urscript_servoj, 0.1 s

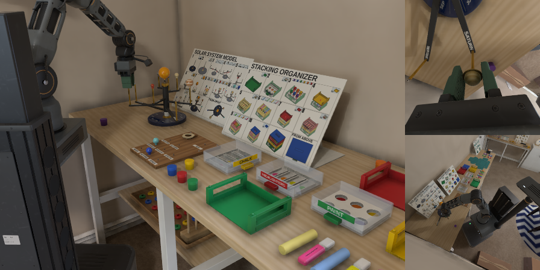R joints 28 23 108 0 49 64, 441 -205 927, 0 0 -100, -100 5 0, 31. Torso joints 469. Base. Camera -1049 -607 1285, 93 6 -37, 5 -100 -2
servoj([0.4956, 0.3977, 1.8871, 0.0036, 0.8554, 1.1182])
rq_move(171)
set_torso([0.469])
set_base([0.000, 0.000, 0.0000])

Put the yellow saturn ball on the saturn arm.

servoj([0.4950, 0.4014, 1.8881, 0.0022, 0.8504, 1.1193])
rq_move(182)
set_base([0.000, 0.000, 0.0001])
